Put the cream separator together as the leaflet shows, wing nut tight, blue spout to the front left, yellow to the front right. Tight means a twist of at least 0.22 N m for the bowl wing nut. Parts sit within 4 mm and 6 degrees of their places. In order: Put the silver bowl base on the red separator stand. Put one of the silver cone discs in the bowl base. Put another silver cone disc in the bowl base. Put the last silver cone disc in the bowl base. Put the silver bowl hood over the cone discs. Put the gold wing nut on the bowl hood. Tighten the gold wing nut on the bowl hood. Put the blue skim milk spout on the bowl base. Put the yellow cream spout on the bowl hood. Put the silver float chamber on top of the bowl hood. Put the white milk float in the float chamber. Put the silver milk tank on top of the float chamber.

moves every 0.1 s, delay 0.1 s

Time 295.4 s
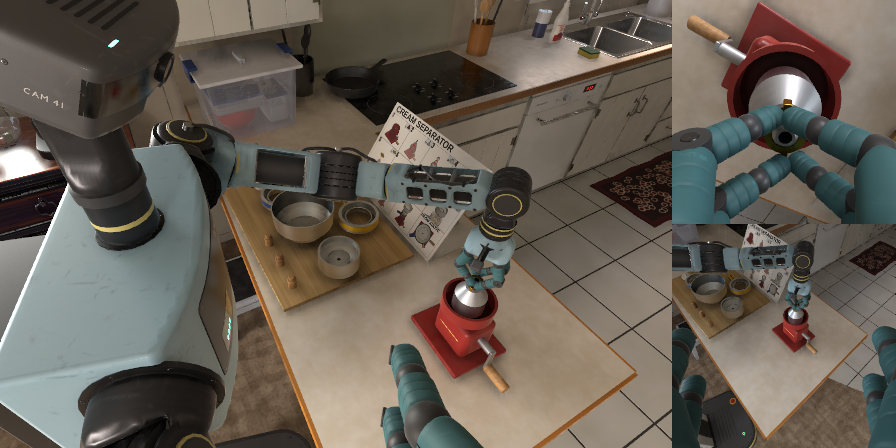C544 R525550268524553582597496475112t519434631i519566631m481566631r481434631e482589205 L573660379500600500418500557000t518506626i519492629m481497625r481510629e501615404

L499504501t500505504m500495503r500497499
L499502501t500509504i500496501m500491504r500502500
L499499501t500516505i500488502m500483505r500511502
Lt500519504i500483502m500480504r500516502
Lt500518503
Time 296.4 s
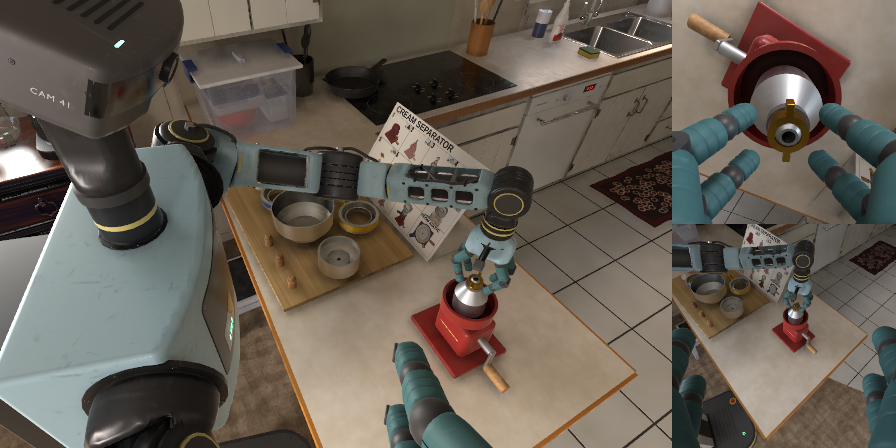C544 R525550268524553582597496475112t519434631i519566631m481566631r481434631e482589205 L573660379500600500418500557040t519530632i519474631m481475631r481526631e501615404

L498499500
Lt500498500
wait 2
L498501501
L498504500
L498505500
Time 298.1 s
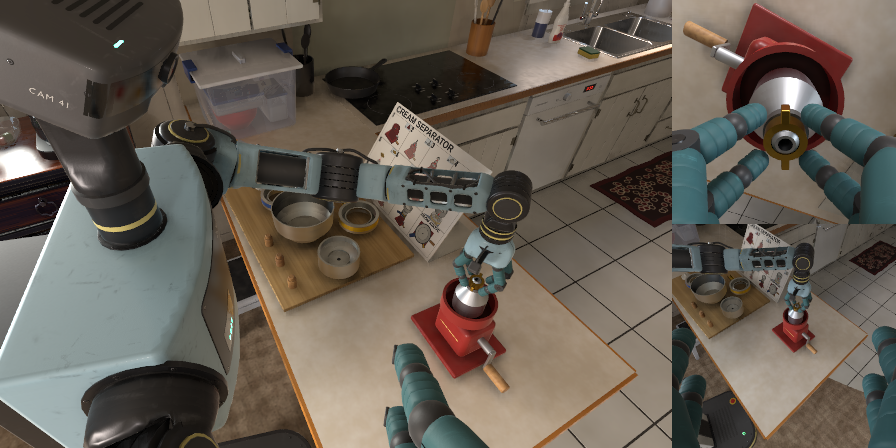C544 R525550268524553582597496475112t519434631i519566631m481566631r481434631e482589205 L573662379500600500423500564020t519518631i519482630m481483631r481518630e501615404

Lt500493498i500509497m500509497r500491497
Lt500483493i500524489m500524489r500476489
Lt500497499i500504499m500505499r500495499
Lt500494498i500510496m500511495r500488495
Li500508497
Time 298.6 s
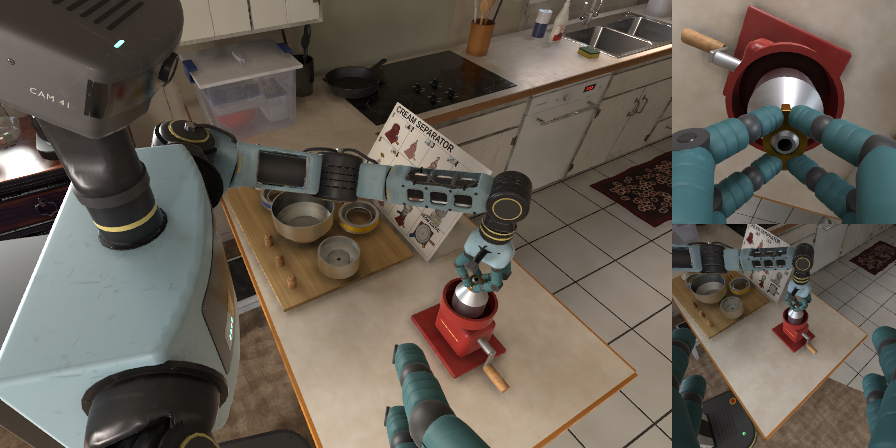C544 R525550268524553582597496475112t519434631i519566631m481566631r481434631e482589205 L573662379500600500426500567004t519511628i519491628m481491628r481510629e501615404

Lt500495498i500507497m500509496r500490496
L498499500500509500500t500498500i500504499m500506498r500494498
L498499500500524500500t500499500i500502499m500504498r500495498
L498499501500529500500i500501500m500503499r500496498
L499499501500521500500t500501500i500501500m500501500r500497499
Li500502500r500496499
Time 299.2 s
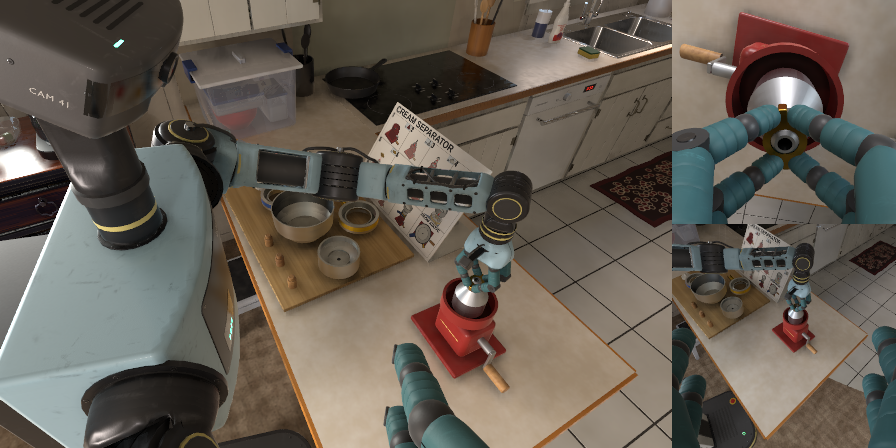C544 R525550268524553582597496475112t519434631i519566631m481566631r481434631e482589205 L573662379500600500440500580004t519509629i519489629m481492628r481512629e501615405

L499500500500504500500
Lr500494498
Li500505498
L498500500500502500500m500501499r500493497
L498500500500507500500t500499500i500506498
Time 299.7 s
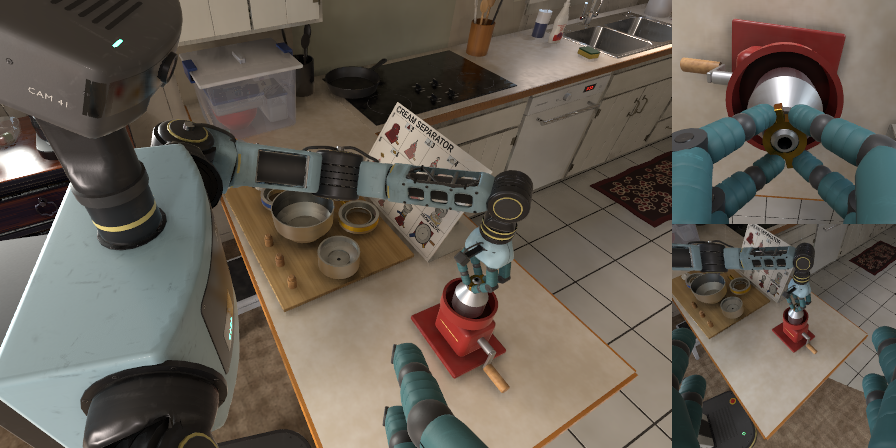C544 R525550268524553582597496475112t519434631i519566631m481566631r481434631e483589205 L573662379500600500447500585007t519510629i519487630m481493628r481514630e501614404

L498500500500513500500r500492497
L498500501500512500500i500507497m500502499r500491497
hold
Li500508497m500501500
Lt499501500i500507497m500499500r500491497
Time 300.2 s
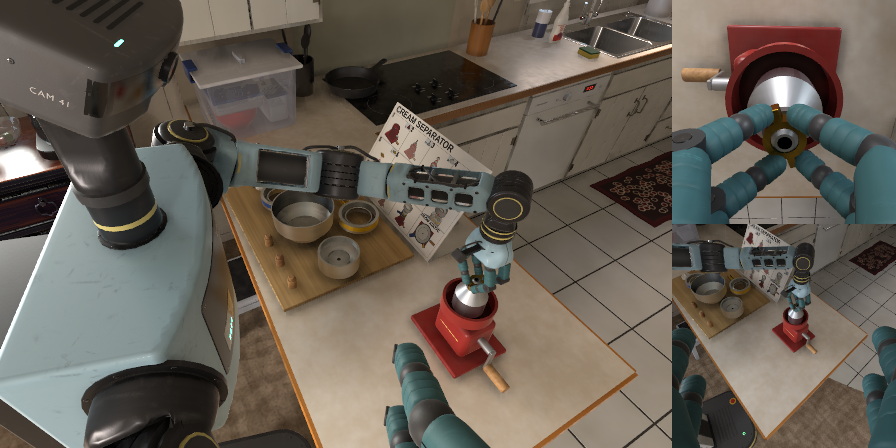C544 R525550268524553582597496475112t519434631i519566631m481566631r481434631e483589205 L573662379500600500457499590008t519509629i519486630m481494627r481515631e501614405

Li500507498r500492497
Li500506498m500498500
L498500500499491499500i500508498m500499500r500491497
L498500500500470499500t500497499i500511496m500503499r500488495
L499500500500463499500t500495498i500514494m500506497r500485494
L499500500500472500500m500507497
Lt500497499i500508497m500506498r500490496
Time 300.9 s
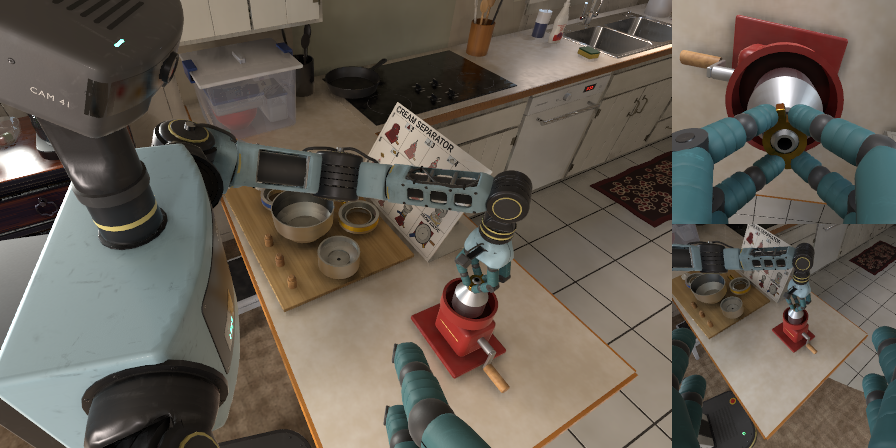C544 R525550268524553582597496475112t519434631i519566631m481566631r481434631e482589205 L573662379500600500436500577003t519509628i519490629m481493628r481511629e501615404

L498499501t499500500i500502499m500502499r500495498
L498499501500499500500t500502501i500499501m500499501r500498500
Li500498501r500499500
Li500498501r500499500
Lt500501501i500497501m500499500r500501500
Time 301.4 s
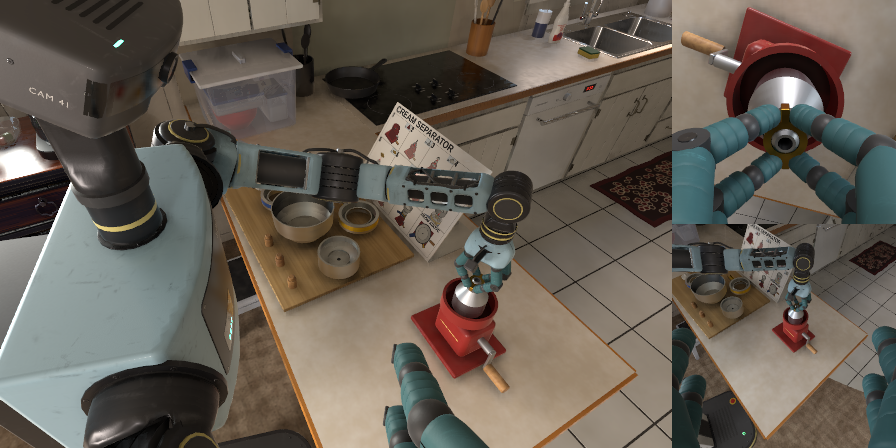C544 R525550268524553582597496475112t519434631i519566631m481566631r481434631e482589205 L573662379500600500428500569006t519511629i519490629m481491629r481511630e501615404

Lt500512503i500486504m500488504r500512504
Lt500541504i500461505m500464506r500535505
Lt500560497i500435494m500437498r500561497
Lt500566482i500432482m500432485r500566485
Lt500542482i500455483m500447479r500549481
Lt500522485i500473483m500468481r500530482
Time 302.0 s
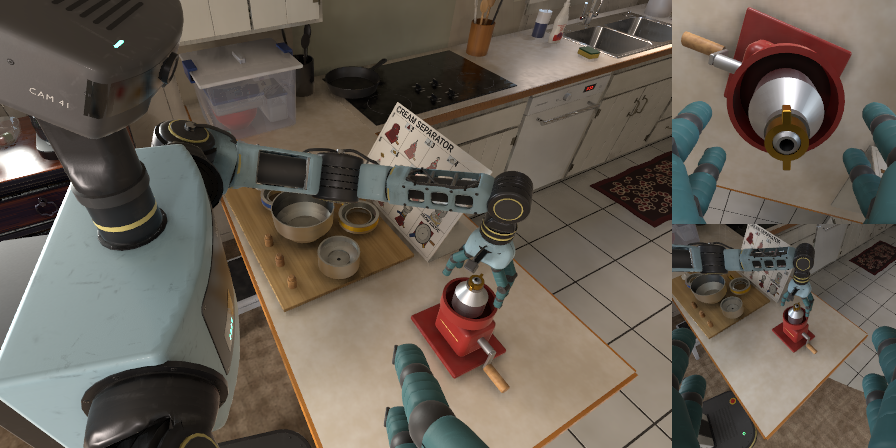C544 R525550268524553582597496475112t519434631i519566631m481566631r481434631e482589205 L573662379500600500428500569112t519570629i519433630m481437632r481563632e501615404

Lt500509492r500515488
Li500493494r500508493
hold
Le500502496
Le499508491
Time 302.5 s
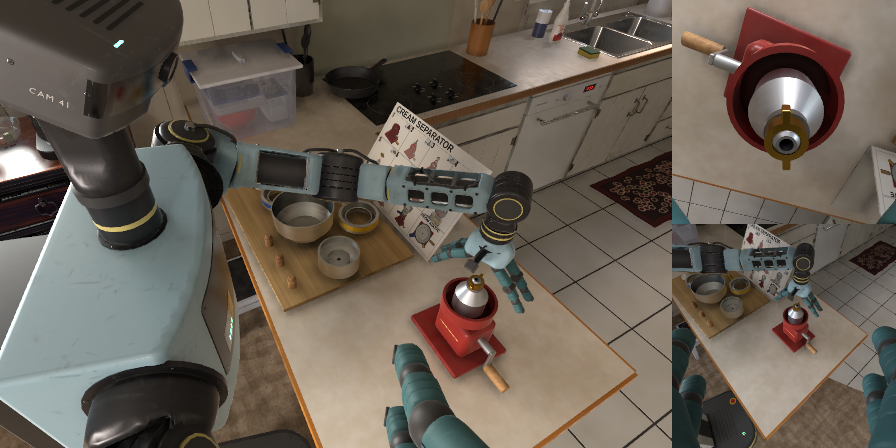C544 R525550268524553582597496475112t519434631i519566631m481566631r481434631e482589205 L573662379500600500428500569112t519592615i519406614m481406613r481592615e501615404

Le498512486
Le498514483
L498500501
hold
hold
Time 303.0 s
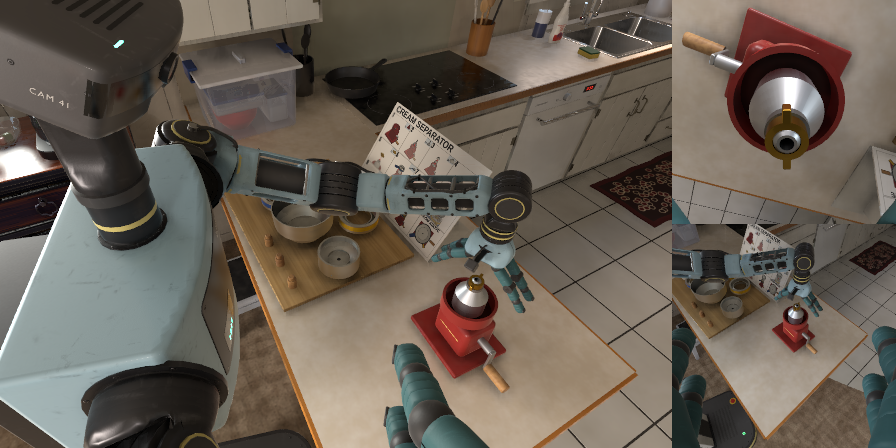C544 R525550268524553582597496475112t519434631i519566631m481566631r481434631e482589205 L573662379500600500428500569112t519592615i519406613m481405613r481592615e500620400

hold
hold
L498489502t500488508i500512508m500512508r500488508
L498479505t500487509i500513509m500514509r500487509
L497476521500502500500t500487508i500513508r500487508
L496481539500504500500t500492505i500511507m500510506r500490506
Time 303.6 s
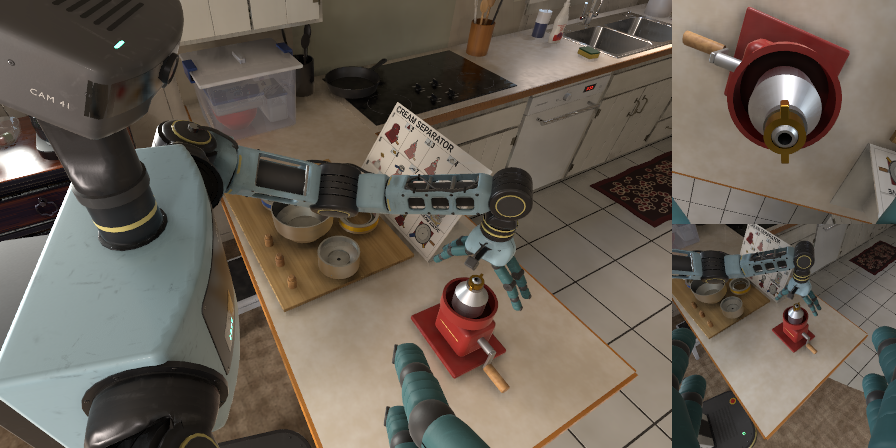C544 R525550268524553582597496475112t519434631i519566631m481566631r481434631e482589205 L573659379500600500428500569112t519583621i519414619m481414619r481585620e500619400

L495493556500506500500t500498501i500506504m500505503r500495502
L495503565500507500500t500488505i500520509m500520509r500481508
L493511569500507500500t500494503i500507504m500508504r500493504
L490514569500507500500t500488505i500516506m500517506r500483506
L481514566500507500500t500505498i500494497m500494497r500507497
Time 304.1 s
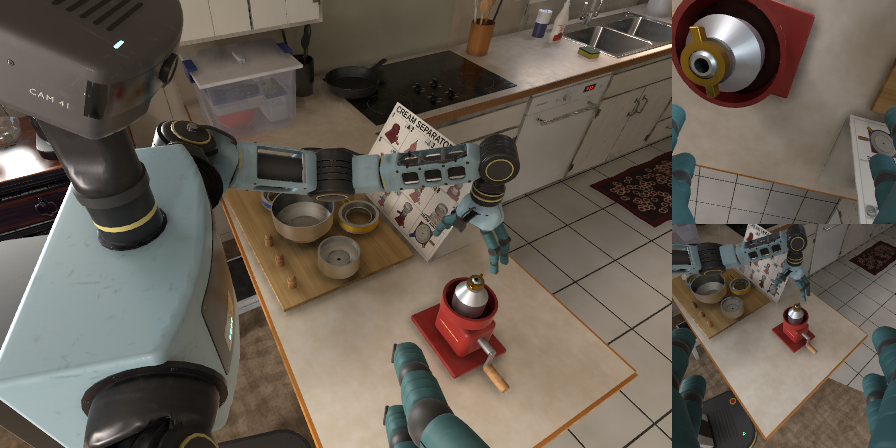C544 R525550268524553582597496475112t519434631i519566631m481566631r481434631e482589205 L572657403500600500434500575112t519570628i519432629m481431628r481568629e496618413

L471513562500507500500m500493497
L458511554501507500500
L447509546501507500500i500495498
L439507535501506500500
L434505526500505500500e439508544
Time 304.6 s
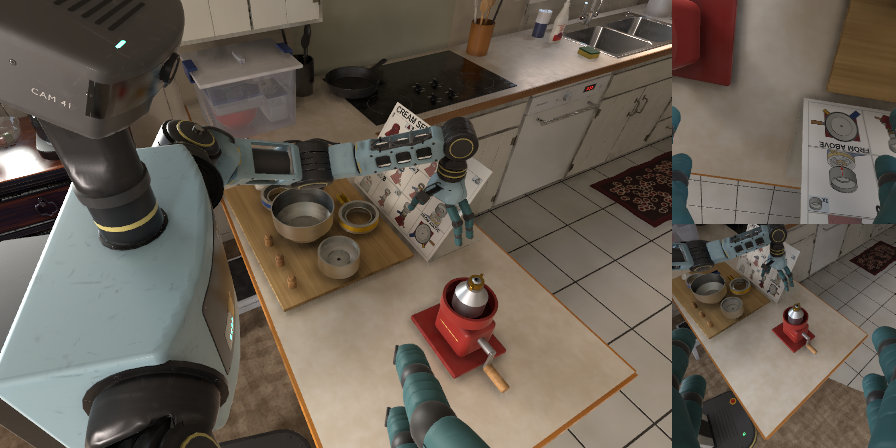C544 R525550268524553582597496475112t519434631i519566631m481566631r481434631e482589205 L557662426501600500442500582112t519575626i519426626m481426626r481574626e480626430

L430505517500504501500e435500543
L428504511499503501500e434496537
L427504507499503502500
L427502505499503502500
L427502505
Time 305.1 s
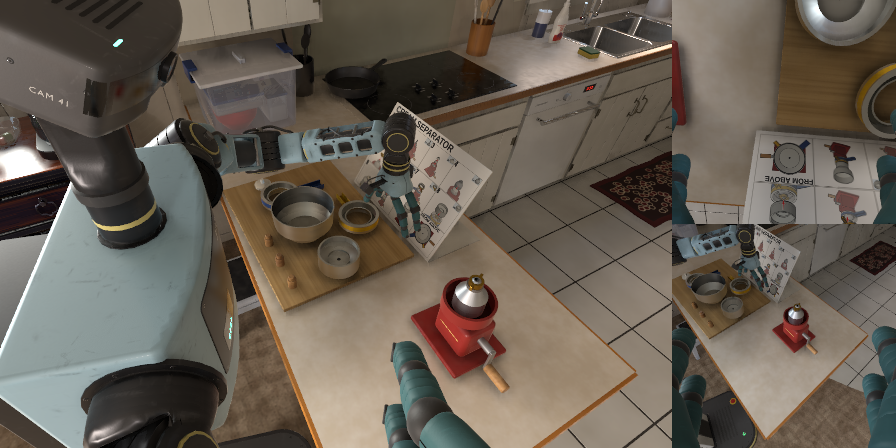C544 R525550268524553582597496475112t519434631i519566631m481566631r481434631e482589205 L532664433502600501447500585112t519575626i519425626m481426626r481574626e457626443

L428502505499502502500e431456523
L437501505499503502500e439449518
L447500504499504501500e450470505
L454500505499504501500e456498492
L452501512499505501500e450523479
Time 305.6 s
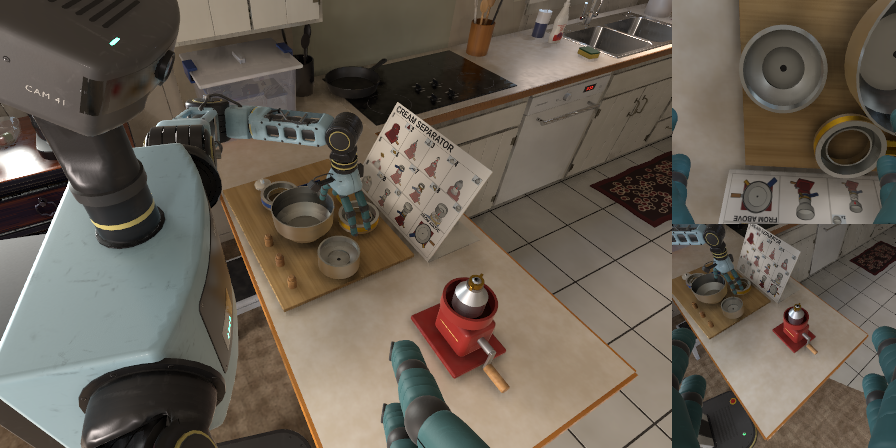C544 R525550268524553582597496475112t519434631i519566631m481566631r481434631e483589205 L504665435501600501450500587112t519575626i519425626m481426626r481575626e429611452

L445501522500506501500e444530469
L439501533501507501500
L438501542501509502500
L443500549501511502500
L451500555501513502500
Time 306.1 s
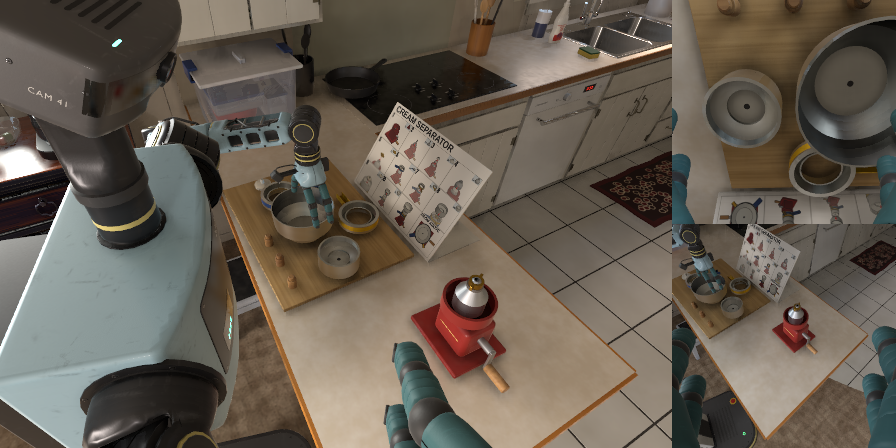C544 R525550268524553582597496475112t519434631i519566631m481566631r481434631e482589205 L481665446502600499462502592112t519575626i519425626m481426626r481575626e404622437

L459500560501514502500e484501487
L467500564501514501500
L472500567501515501500
L475501568501516501500
L477506568502517501500
